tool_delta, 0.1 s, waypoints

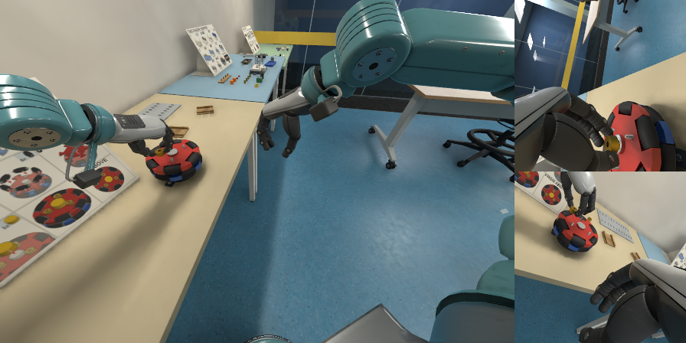R 44 229 310, 0 100 1, -74 0 68, 31, tips 15 24 124, 24 70 125, 6 70 125. L -246 259 345, -24 86 44, -74 14 -66, 16, tips 15 -30 125, 24 -61 126, 6 -61 125. Base. Head -23 44. Camera 381, 0 70 72, 100 0 0

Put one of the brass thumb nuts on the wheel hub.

R501500499500500499499t500500500i500500500m500501500 L500489510500499500496t501498500i499502500m500500500 B500500500 E501500
